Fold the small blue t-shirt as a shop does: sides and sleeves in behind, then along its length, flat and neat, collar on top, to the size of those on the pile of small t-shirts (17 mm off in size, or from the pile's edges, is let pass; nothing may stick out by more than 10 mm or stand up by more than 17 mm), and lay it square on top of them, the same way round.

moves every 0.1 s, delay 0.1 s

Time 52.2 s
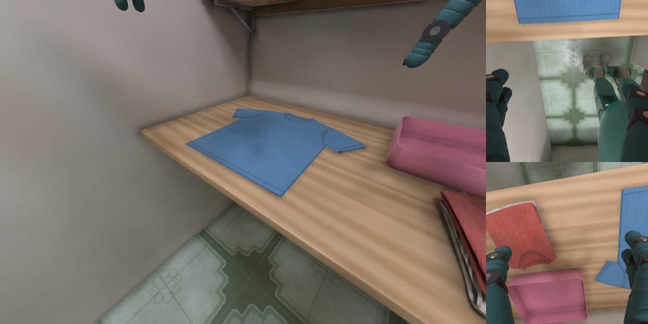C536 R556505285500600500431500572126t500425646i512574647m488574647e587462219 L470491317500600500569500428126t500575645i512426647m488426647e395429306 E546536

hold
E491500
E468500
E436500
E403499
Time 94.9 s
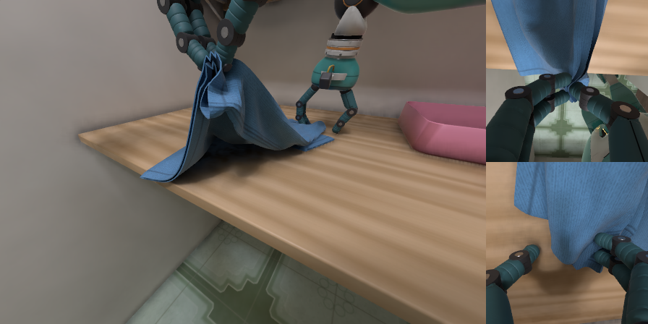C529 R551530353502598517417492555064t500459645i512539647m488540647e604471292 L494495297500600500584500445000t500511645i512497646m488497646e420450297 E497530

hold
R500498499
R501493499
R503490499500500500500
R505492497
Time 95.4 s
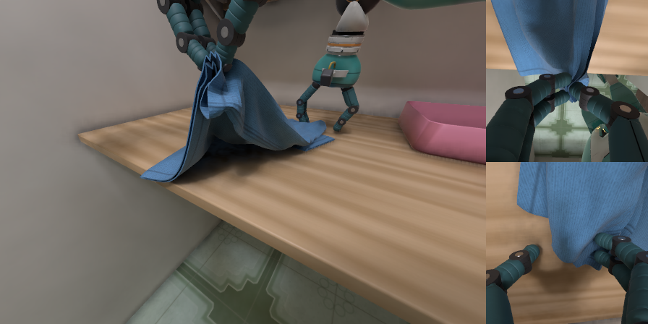C529 R551528353502599517417492555064t500459646i512539647m488540647e604471292 L494495297500600500584500445000t500511645i512497646m488497646e420450297 E497530

R507496494499500499500
R509499493e508494495
R507503496
R503507499
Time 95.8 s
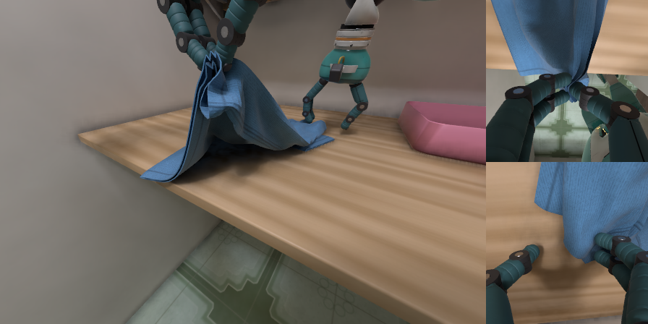C529 R554527351503599516417494555064t500459646i512539647m488540647e607469290 L494495297500600500584500445000t500511645i512497646m488497646e420450297 E497530

R501511500
R501511500
R501507500
hold
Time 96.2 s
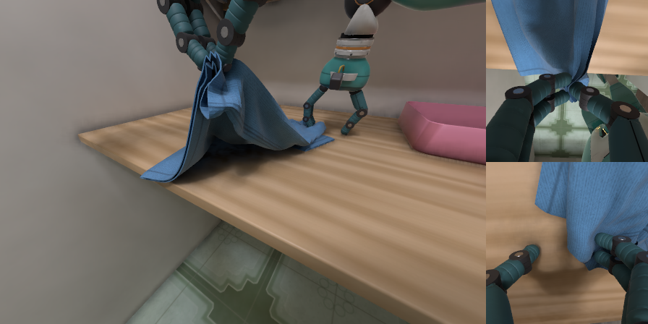C529 R555530350503599516417494555064t500459645i512540647m488540647e607470290 L494495297500600500584500445000t500511645i512497646m488497646e420450297 E497530

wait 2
Rt500504500i500496500m500496500
Rt500505500i500495500m500495500
R500504500m500495500
Rt500505500i500495500m500495500
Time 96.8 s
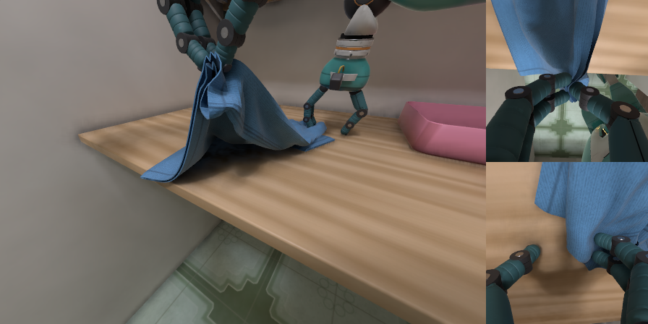C529 R555530351503599516417494555060t500460645i512538646m488536647e607470290 L494495297500600500584500445000t500511645i512497646m488497646e420450298 E497530

Rt500505500i500495500m500495500
Rt500505500i500495500m500495500
Rt500499500i500495500m500495500
Rt500499500i500495500m500495500
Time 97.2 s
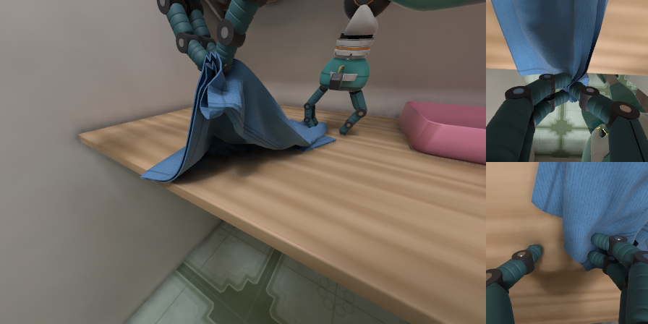C529 R555530351503599516417494555054t500463645i512535646m488532647e607470290 L494495297500600500584500445000t500511645i512497646m488497646e420450297 E497530

Ri500495500m500495500
Ri500495500m500495500
Ri500495500m500495500
Ri500495500m500495500
Ri500495500m500495500
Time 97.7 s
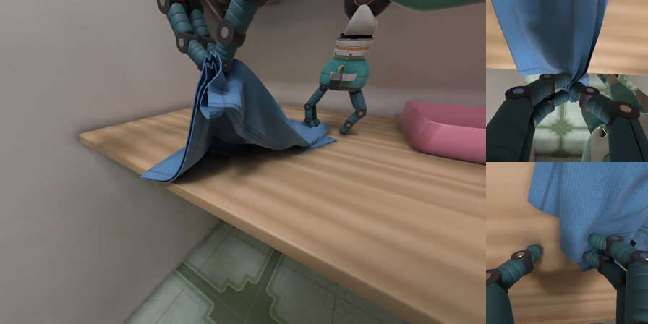C529 R555530351503599516417494555050t500461645i512531646m488525647e607470290 L494495297500600500584500445000t500511645i512497646m488497646e420450297 E497530

Ri500501500m500495500
Rm500495500
Rm500494500
Rm500494500
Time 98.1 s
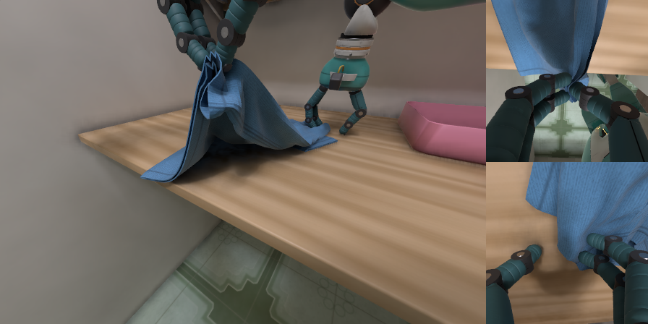C529 R555530351503599516417494555047t500461645i512531646m488520647e607470290 L494495297500600500584500445000t500511645i512497646m488497646e420450297 E497530

Rm500494499
Rm500494499
Rm500494499
Rm500495500
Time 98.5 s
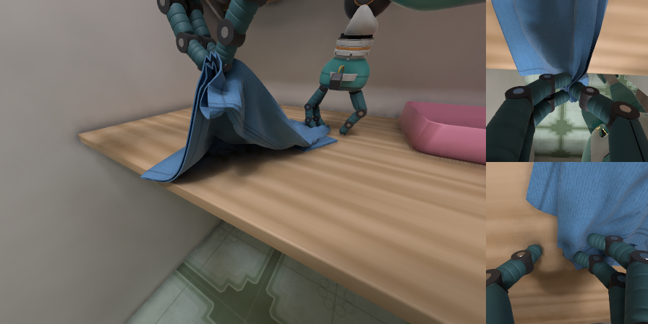C529 R555530351503599516417494555044t500462645i512531646m488514647e607470290 L494495297500600500584500445000t500511645i512497646m488497646e420450297 E497530

Rm500496500
Rm500496500
Rm500495500
Rm500495500
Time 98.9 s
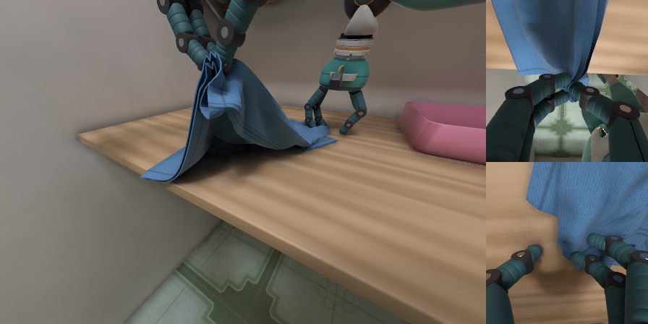C529 R555530351503599516417494555042t500462645i512531646m488510647e607470290 L494495297500600500584500445000t500511645i512497646m488497646e420450297 E497530

Rm500495500
Rm500494500
Rm500494499
Rt500507500i500496500m500496498
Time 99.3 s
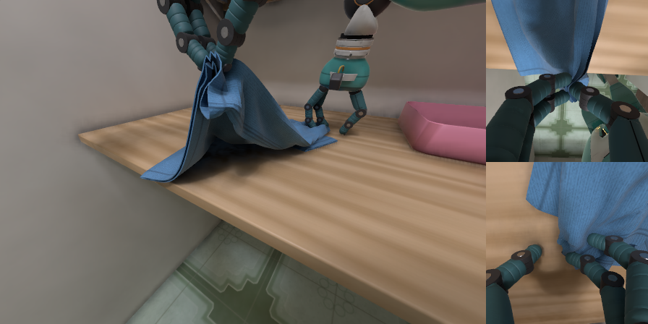C529 R555530351503599516417494555039t500462645i512531646m488504647e607470290 L494495297500600500584500445000t500511645i512497646m488497646e420450297 E497530

Rt500516497i500489498m500491494
Rt500526493i500481495m500486491
Rt500526492i500479495m500484491
R501503499t500519494i500483496m500487494
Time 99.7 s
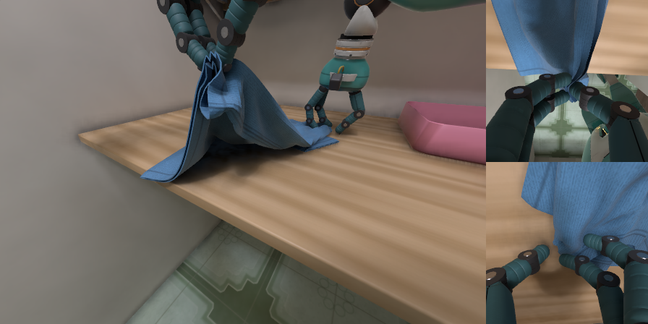C529 R555531351503599516417494555009t500480641i512520643m488492640e607470290 L494495297500600500584500445000t500511645i512497646m488497646e420450297 E497530

Ri500488497m500492497
Rt500511497i500491499
Rt500511496i500493499m500492496
Rt500511496i500494499
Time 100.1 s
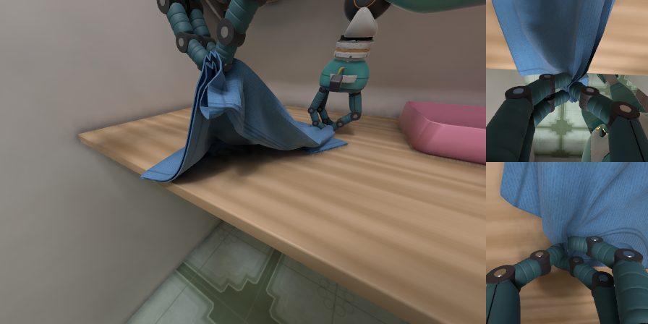C529 R555531350503599516417494555000t500487640i512507641m488490641e607470290 L494495297500600500584500445000t500511645i512497646m488497646e420450297 E497530

Rt500512495i500494498
Ri500494498
hold
Ri500494498
Rt500512495
hold
hold
Rt500512494i500493497
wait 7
R502501499 L502502500
R504500499 L504504499
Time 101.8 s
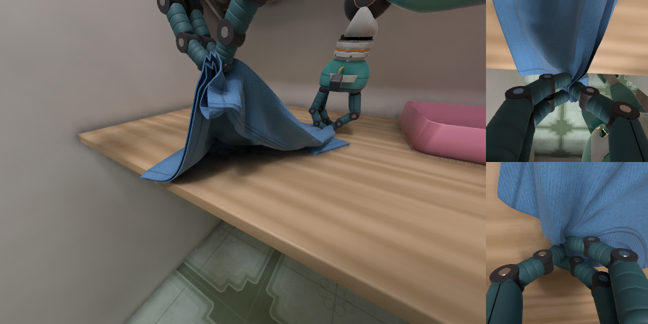C529 R555531350503599516417494555000t500489641i512505642m488491642e607470290 L494495297500600500584500445000t500511645i512497646m488497646e420450298 E497530

R506500499 L505504499
R507500499 L505504498
R507500499 L506504498
R507499499 L506505499
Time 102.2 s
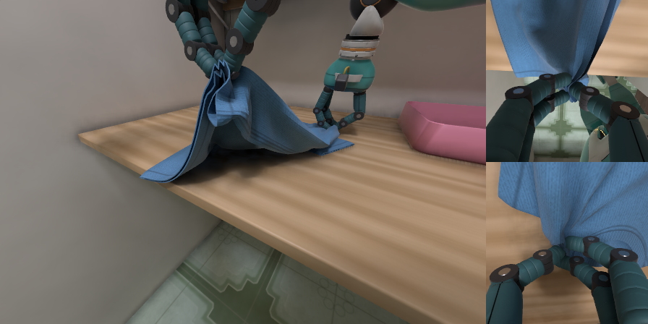C529 R558531350503599516417494555000t500489641i512505642m488491642e609470288 L496497296500600500584500445000t500511645i512497646m488497646e422451298 E497530

R508499499 L506505500
R508499499 L506505499
R507500499 L506504498
R507500499 L505504498
